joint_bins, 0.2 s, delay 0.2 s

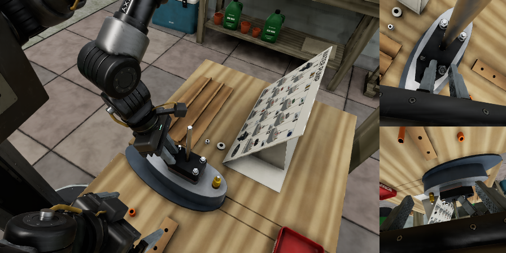R joints 96 27 -93 122 -53 -9 111, 469 -9 992, 17 56 -81, -96 29 0, 110. L joints 118 13 -127 134 -65 -21 34, 473 174 948, 43 7 -90, 16 -99 0, 22. Torso joints 714. Base. Camera 602 -128 1468, -18 61 -77, 94 34 5

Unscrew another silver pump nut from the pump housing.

128 128 128 128 128 128 128 255 124 145 132 131 137 122 83 51 128 128 128 128
